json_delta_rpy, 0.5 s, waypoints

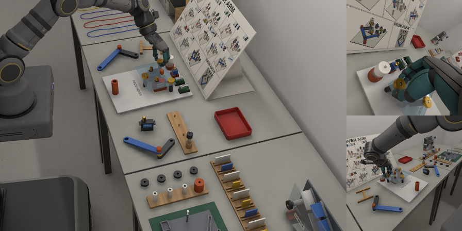R 566 177 64, 0 0 -100, 57 -82 0, 22, tips 13 18 104, 18 55 105, 4 53 105. Camera 353 -1159 1134, 14 69 -71, 99 -16 4

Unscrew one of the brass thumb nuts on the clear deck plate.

{"arm": {"position": {"x": -0.1, "y": 0.3, "z": -0.1}, "rotation": {"roll": 0.0, "pitch": 0.0, "yaw": 2.0}, "grip": 0.04, "thumb": {"thumb_x": 1.0, "thumb_y": 14.1, "thumb_z": -3.2}, "index": {"index_x": 0.0, "index_y": -10.3, "index_z": -2.2}, "middle": {"middle_x": -0.1, "middle_y": -7.0, "middle_z": -2.2}}}
